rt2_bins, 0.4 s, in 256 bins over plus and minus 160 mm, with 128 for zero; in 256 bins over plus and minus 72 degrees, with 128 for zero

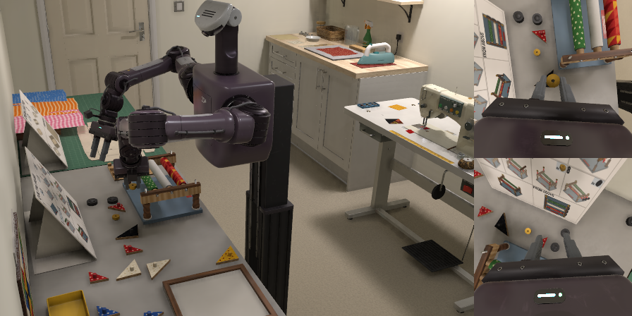R 417 -375 213, 37 21 -91, 50 -87 0, 42. L 342 -134 193, -8 -44 -89, -98 17 0, 26. Base. Camera 641 1441 997, -36 -84 -41, -92 39 1

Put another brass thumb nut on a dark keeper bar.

0 128 128 128 128 128 128 157 93 104 116 128 128 123 255 128 128 128
